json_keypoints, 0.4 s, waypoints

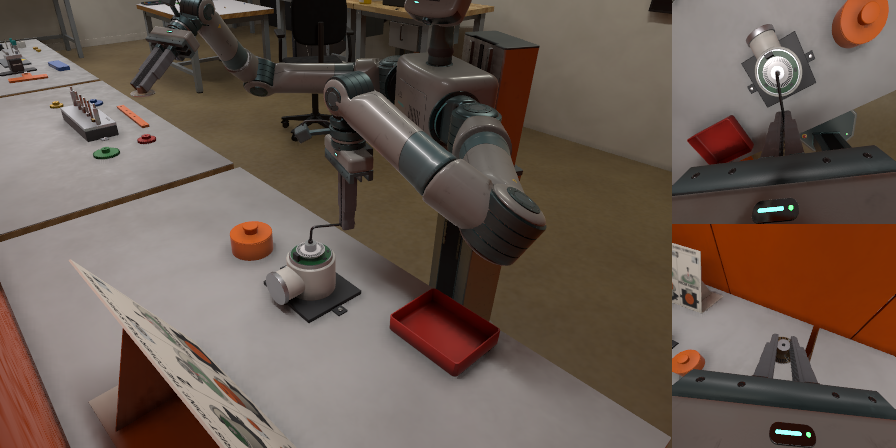R 794 -102 327, 62 56 -56, 67 -74 0, 22. L 414 369 151, 0 0 -100, 9 -100 0, 4. Base. Camera 666 1175 665, -23 -82 -52, -96 27 0
{"right": {"points": [719.8, -168.4, 394.2, 779.8, -86.1, 327.4, 807.7, -116.9, 327.4]}, "left": {"points": [413.4, 369.3, 271.0, 414.6, 357.3, 151.0, 412.5, 381.0, 151.0]}, "base": [0.0, 0.0, 0.000]}

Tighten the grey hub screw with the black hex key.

{"right": {"points": [719.1, -167.5, 394.2, 787.1, -93.9, 327.5, 800.4, -108.8, 327.5]}, "left": {"points": [412.7, 382.0, 271.0, 412.2, 371.6, 151.0, 413.8, 392.0, 151.0]}, "base": [-0.2, 0.1, 0.000]}
